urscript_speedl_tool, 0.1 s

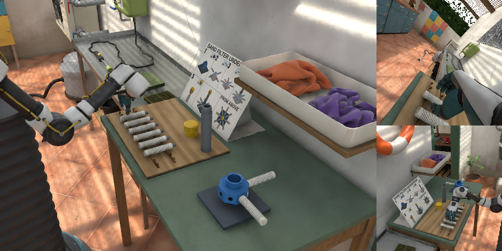R -264 734 1327, -10 97 23, -44 -25 86, 36, tips 15 22 124, 21 72 125, 4 72 125, -13 73 122, -28 75 109. Base. Camera 832, 0 53 85, 100 1 0

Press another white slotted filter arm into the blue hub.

speedl(in_tool([-0.093, 0.072, 0.028, 0.40, 0.07, -0.04]), a=5)
rq_move(161)
set_thumb([0.000, 0.000, 0.000])
set_index([0.000, 0.000, 0.000])
set_middle([0.000, 0.000, 0.000])
set_ring([0.000, 0.000, 0.000])
set_little([0.000, 0.000, 0.000])
set_base([0.000, 0.000, 0.00])
